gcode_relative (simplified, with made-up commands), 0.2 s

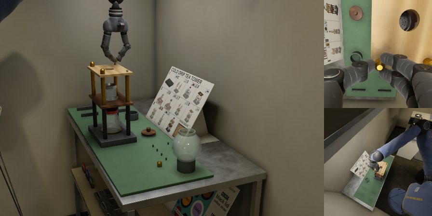R 690 30 356, -3 0 -100, -99 -17 3, 6, tips 0 -16 177, 15 12 177, -15 13 178. Base. Camera 482 -1605 643, 24 92 -31, 97 -25 1

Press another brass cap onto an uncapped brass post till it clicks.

G91 G1 X0.1 Y-0.1 Z-3.0 A0.0 B0.0 C0.0 S0.0
